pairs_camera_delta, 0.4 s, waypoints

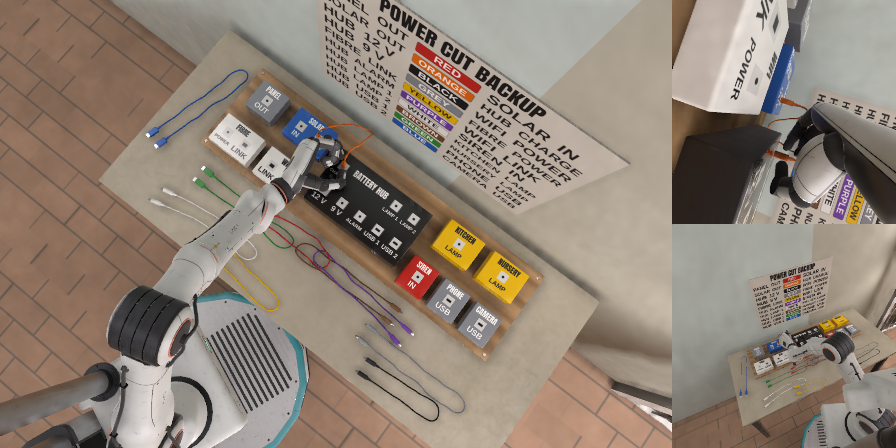R 28 -156 1218, 91 0 41, -7 -98 16, 10, tips 24 44 154, 25 90 156, 9 61 104, -14 57 93, -30 56 82. Base. Camera 1277, 0 -15 -99

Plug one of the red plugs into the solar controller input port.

position x=-19 y=+0 z=-9 grip=+1 thumb thumb_x=+0 thumb_y=+0 thumb_z=-1 index index_x=+0 index_y=+0 index_z=-1 middle middle_x=+0 middle_y=+0 middle_z=+0 ring ring_x=+0 ring_y=+0 ring_z=+1 little little_x=+0 little_y=+0 little_z=+2
